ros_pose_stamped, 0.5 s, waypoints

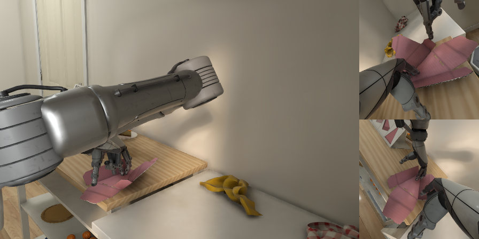R 509 29 85, -10 -2 -99, 98 14 -10, 71, tips 9 -10 133, 17 106 136, 7 47 80, -11 43 71. L 663 147 26, -1 14 -99, -16 98 14, 104, tips 9 10 133, 25 -110 136, 7 -115 135, -12 -113 131. Base. Camera -103 -596 527, 84 48 -27, 51 -86 6
right_pose: {position: {x: 0.5089, y: 0.0294, z: 0.0855}, orientation: {x: -0.654, y: -0.755, z: 0.042, w: 0.030}}
right_gripper: {position: 0.0709}
right_thumb: {thumb_x: 0.0087, thumb_y: -0.0102, thumb_z: 0.1330}
right_index: {index_x: 0.0167, index_y: 0.1063, index_z: 0.1359}
right_middle: {middle_x: 0.0065, middle_y: 0.0474, middle_z: 0.0805}
right_ring: {ring_x: -0.0107, ring_y: 0.0434, ring_z: 0.0712}
left_pose: {position: {x: 0.6627, y: 0.1471, z: 0.0263}, orientation: {x: -0.079, y: 0.994, z: 0.071, w: 0.000}}
left_gripper: {position: 0.1037}
left_thumb: {thumb_x: 0.0088, thumb_y: 0.0100, thumb_z: 0.1328}
left_index: {index_x: 0.0247, index_y: -0.1097, index_z: 0.1357}
left_middle: {middle_x: 0.0070, middle_y: -0.1152, middle_z: 0.1352}
left_ring: {ring_x: -0.0117, ring_y: -0.1127, ring_z: 0.1311}
base: {forward: 0.0000, left: 0.0000, turn_left: 0.000}

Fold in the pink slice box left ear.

right_pose: {position: {x: 0.4618, y: 0.1361, z: 0.0795}, orientation: {x: -0.634, y: -0.751, z: 0.161, w: -0.087}}
right_gripper: {position: 0.0733}
right_thumb: {thumb_x: 0.0083, thumb_y: -0.0103, thumb_z: 0.1332}
right_index: {index_x: 0.0167, index_y: 0.1115, index_z: 0.1341}
right_middle: {middle_x: 0.0065, middle_y: 0.0474, middle_z: 0.0804}
right_ring: {ring_x: -0.0104, ring_y: 0.0435, ring_z: 0.0719}
left_pose: {position: {x: 0.6606, y: 0.1497, z: 0.0184}, orientation: {x: -0.072, y: 0.993, z: 0.090, w: -0.006}}
left_thumb: {thumb_x: 0.0092, thumb_y: 0.0101, thumb_z: 0.1329}
left_index: {index_x: 0.0244, index_y: -0.1126, index_z: 0.1353}
left_middle: {middle_x: 0.0087, middle_y: -0.1091, middle_z: 0.1365}
left_ring: {ring_x: -0.0117, ring_y: -0.1129, ring_z: 0.1310}
